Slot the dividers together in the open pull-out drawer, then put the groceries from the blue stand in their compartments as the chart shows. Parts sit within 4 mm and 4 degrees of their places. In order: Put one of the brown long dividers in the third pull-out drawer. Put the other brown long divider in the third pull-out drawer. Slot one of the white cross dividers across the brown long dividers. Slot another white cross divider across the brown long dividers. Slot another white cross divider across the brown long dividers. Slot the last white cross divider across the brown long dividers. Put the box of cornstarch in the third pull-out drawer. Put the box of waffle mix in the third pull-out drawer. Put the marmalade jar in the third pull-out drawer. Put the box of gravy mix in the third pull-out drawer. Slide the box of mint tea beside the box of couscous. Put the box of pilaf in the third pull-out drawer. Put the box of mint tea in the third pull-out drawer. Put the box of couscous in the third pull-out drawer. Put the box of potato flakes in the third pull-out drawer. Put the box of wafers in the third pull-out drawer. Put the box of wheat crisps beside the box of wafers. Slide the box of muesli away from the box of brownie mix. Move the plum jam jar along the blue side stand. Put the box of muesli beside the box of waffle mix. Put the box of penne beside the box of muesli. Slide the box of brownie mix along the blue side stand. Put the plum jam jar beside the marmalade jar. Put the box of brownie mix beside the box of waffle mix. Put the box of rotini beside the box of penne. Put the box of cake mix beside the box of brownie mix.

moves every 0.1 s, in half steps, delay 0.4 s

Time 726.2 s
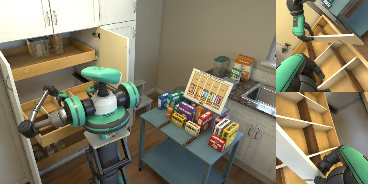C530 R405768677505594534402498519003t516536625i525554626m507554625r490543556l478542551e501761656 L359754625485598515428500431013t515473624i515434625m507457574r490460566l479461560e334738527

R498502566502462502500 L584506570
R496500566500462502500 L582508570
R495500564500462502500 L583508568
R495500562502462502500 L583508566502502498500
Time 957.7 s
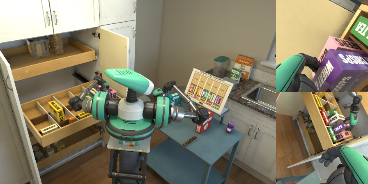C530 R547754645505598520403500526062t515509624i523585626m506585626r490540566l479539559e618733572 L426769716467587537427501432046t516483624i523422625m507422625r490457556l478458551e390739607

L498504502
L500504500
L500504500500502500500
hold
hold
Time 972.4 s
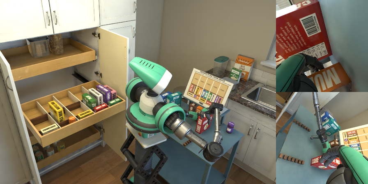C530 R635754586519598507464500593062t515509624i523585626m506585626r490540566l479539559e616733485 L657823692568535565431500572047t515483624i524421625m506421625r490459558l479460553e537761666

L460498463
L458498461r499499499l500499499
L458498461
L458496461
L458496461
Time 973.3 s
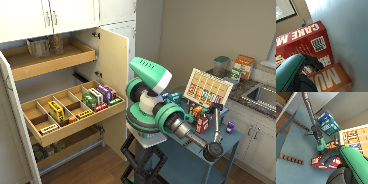C530 R635754586519598507464500593062t515509624i523585626m506585626r490540566l479539559e616733485 L644823681568535565431500572047t515483624i524421625m506421625r490458556l478458551e515776658

L458496461e453518452
L457498459e455514454
L458498461500502500500e454508464
L456498461500504500500
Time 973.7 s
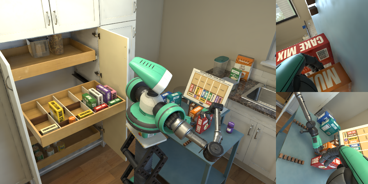C530 R635754586519598507464500593062t515509624i523585626m506585626r490540566l479539559e616733485 L637823674568535565431501572047t515483624i524421625m506421626r490458556l478458551e508779652

L454498462500506498500
L452498462500508498500
L452498462500510500500
L452498464500512500500
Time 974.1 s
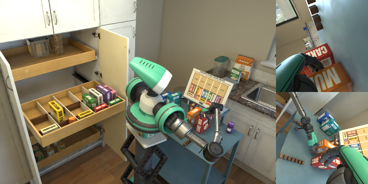C530 R635754586519598507464500593062t515509624i523585626m506585626r490540566l479539559e616733485 L627823666568535564431500573047t515483624i524421625m506421626r490458556l478458551e496782642

L452498464500514500500
L450498464500514500500
L450498464500516500500
L450498466500516500500
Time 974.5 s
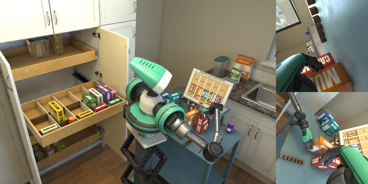C530 R635754586519598507464500593062t515509624i523585626m506585626r490540566l479539559e616733485 L618823659571535561435501576047t515483624i524421625m506421626r490458556l478458551e488781643

L457498473500518498500t503458484m500523492r500499500
L464498484500518498500
L474498497500518498500
L479498506500518500500
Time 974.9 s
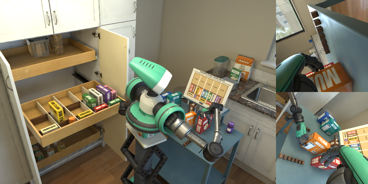C530 R635754586519598507464500593062t515509624i523585626m506585626r490540566l479539559e616733485 L608822651577535553443500582047t515483624i524421625m506421626r490458556l478458551e479775650

L482498512500518500500
L482498514500518500500
L482500514500518500500
L482500514500518500500e532448556
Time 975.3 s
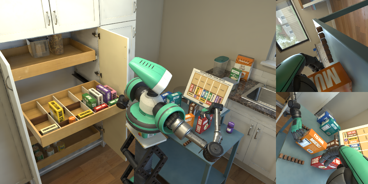C530 R635754586519598507464500593062t515509624i523585626m506585626r490540566l479539559e616733485 L601822647583534544453501588047t515483624i524421625m507421625r490457556l478458551e476767663

L482498514500518500500e529452548
L484498514500518500500
L484500512500518500500
L484498512500518500500
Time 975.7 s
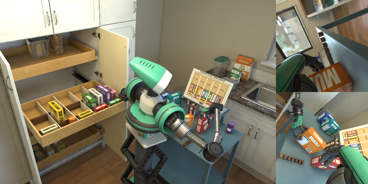C530 R635754586519598507464500593062t515509624i523585626m506585626r490540566l479539559e616733485 L597822649588534533465501594047t515483624i524421625m507421625r490457556l478458551e480756676

L484498512500518500500
L484498512500518500500
L484498512500518500500
L482498512500518500500
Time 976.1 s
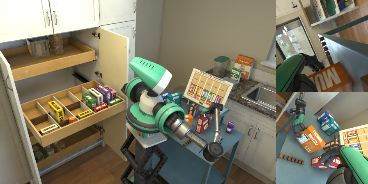C530 R635754586519598507464500593062t515509624i523585626m506585626r490540566l479539559e616733485 L594823652592534520478501598047t515483624i524421625m507421625r490457556l478458551e486746685

L485500510500518500500
L485500510500518500500
L485498510500518500500
L484498512500518500500
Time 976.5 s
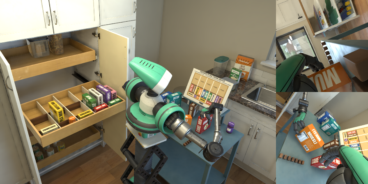C530 R635754586519598507464500593062t515509624i523585626m506585626r490540566l479539559e616733485 L591822654594534510489501599047t515483624i524421625m507421625r490457556l478458551e487743687

L484498512500518500500
L486498513500518500500
L485500510500518500500
L487498511500518500500
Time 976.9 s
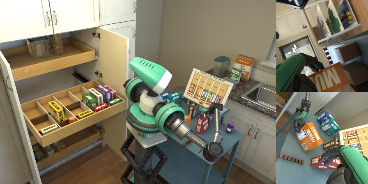C530 R635754586519598507464500593062t515509624i523585626m506585626r490540566l479539559e616733485 L588823656594534498502501600047t515483624i524421625m507421625r490457556l478458551e489741689

L484498512500518500500
L484498512500518500500
L487500511500518500500
L489500509500516500500
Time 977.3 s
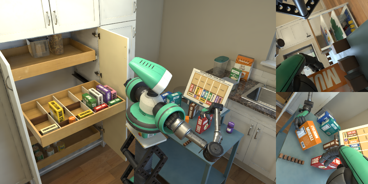C530 R635754586519598507464500593062t515509624i523585626m506585626r490540566l479539559e616733485 L585822658593534486514501599047t515483624i524421625m507421625r490457556l478458551e491740690

L489500507500512500500
hold
hold
hold
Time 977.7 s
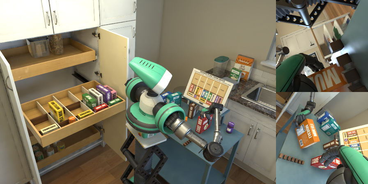C530 R635754586519598507464500593062t515509624i523585626m506585626r490540566l479539559e616733485 L582823660591534475527500596047t515483624i524421625m507421625r490457556l478458551e493739690

hold
L500500500t502467490i498518497m499518495
Lt500488498i499506499m500506499
Lt500501500i500499500m500499500
Lt500501500
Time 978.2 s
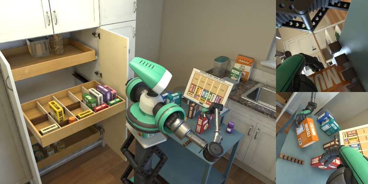C530 R635754586519598507464500593062t515509624i523585626m506585626r490540566l479539559e616733485 L581823660589534470532500595047t515483624i524421625m507421625r490457556l478458551e494740690

Lt500501500i500498500m500498500
Lt500501500i500498500m500498500
Lt500505500i500495500m500495500r500501501l500501501
Lt499512500i500490500m500490500r500500503l500500503
Lt499509500i500492500m499492500r500501504l500501504
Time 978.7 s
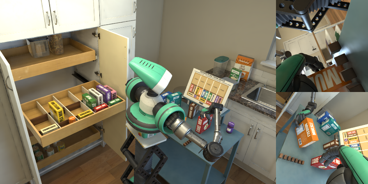C530 R635754586519598507464500593062t515509624i523585626m506585626r490540566l479539559e616733485 L581823660589534470532500595052t516486624i524419625m507419626r490457556l478458551e494740690

Lt500504500i500497500m499497500r500501503l501502506
Li500502500m500502500r500503504
Lt500499500r500502504l501500502
Lr500502503l500500502
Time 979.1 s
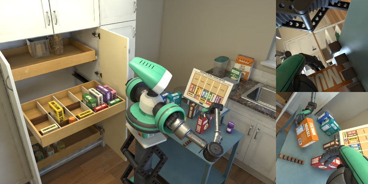C530 R635754586519598507464500593062t515509624i523585626m506585626r490540566l479539559e616733485 L581823660589534470532500595068t515494624i524411626m507411626r490457558l478458553e494740690

Lr500500502
Lr500500502
hold
L500496500l501501501
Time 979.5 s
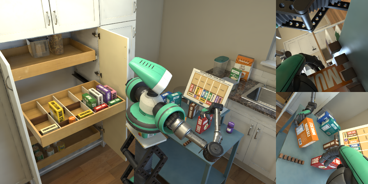C530 R635754586519598507464500593062t515509624i523585626m506585626r490540566l479539559e616733485 L581823660589534470532500595069t515495624i524412626m507412626r490461564l478460558e494740690

L500478500r500499501
L502454500
L502430500e475454511
L500412498
L500402498
L502398498
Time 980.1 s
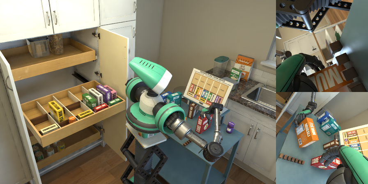C530 R635754586519598507464500593062t515509624i523585626m506585626r490540566l479539559e616733485 L581821660589534470532501595069t515495624i524412626m507412626r490460566l479461560e493739690

L517402496498500500500
L537410492498498500500
L566434484498496502500
L589458476498494502500
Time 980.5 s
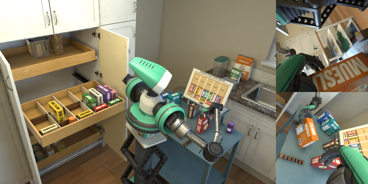C530 R635754586519598507464500593062t515509624i523585626m506585626r490540566l479539559e616733485 L581802660589534470532500595069t515495624i524412626m507412626r490460566l479461560e484726692

L604476472496492504500
L604482476495486505500
L586480484493476507500
L561478493493468509500e524496505
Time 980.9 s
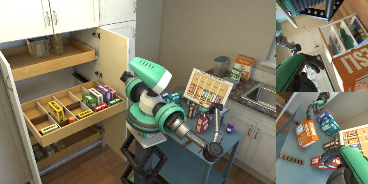C530 R634754586519598507464500593062t515509624i523585626m506585626r490540566l479539559e616733485 L588787659589535472530501595069t515495624i524412626m507412626r490460566l479461560e483723692

L530478503491466511500
L507478513491464511500
L494480517491464511500
L492480517491464511500
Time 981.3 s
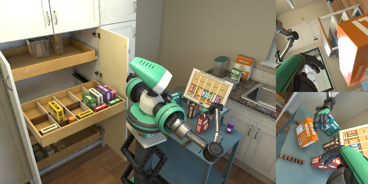C530 R635754586519598507464500593062t515509624i523585626m506585626r490540566l479539559e616733485 L608782654590537479520505598069t515495624i524412626m507412626r490460566l479461560e495728694

L492480517491464511500
L492480515491464511500
L492480515491464511500
L494480515490466513500
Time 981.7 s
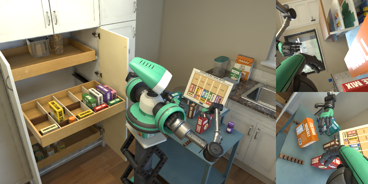C530 R634754586519598507464500593062t515509624i523585626m506585626r490540566l479539559e616733485 L612778656590544499495512599068t515495624i524412626m507412626r490460566l479461560e492725694

L496478516490466513500
L496476518491464511500
L494478517491464511500
L494478517491464511500
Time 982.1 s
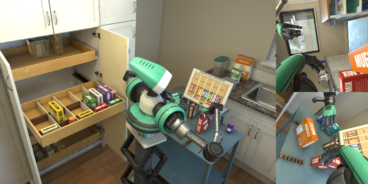C530 R635754586519598507464500593062t515509624i523585626m506585626r490540566l479539559e616733485 L610775660584552518469518593068t515495624i524412626m507412626r490460566l479461560e487721694

L496478518491466511500
L496480518490466513500e502494498
L496480518490466513500
L494482517490464513500
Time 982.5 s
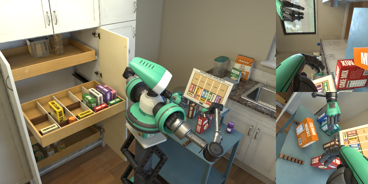C530 R635754586519598507464500593062t515509624i523585626m506585626r490540566l479539559e616733485 L608770665572560534445520581068t515495624i524412626m507412626r490460566l479461560e487713694

L496478518491464511500
L498478520491464511500
L498478520490466513500
L496478520490466513500
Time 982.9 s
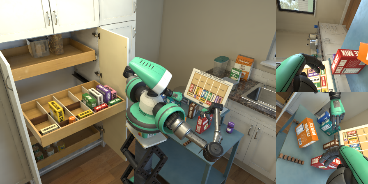C530 R635754586519598507464500593062t515509624i523585626m506585626r490540566l479539559e616733485 L607767669557569545426519564068t515495624i524412626m507412626r490460566l479461560e487711694

L496480520492464513500
L496480520493464511500
L498480520491466511500e532472502
L497478522490466513500e536474500
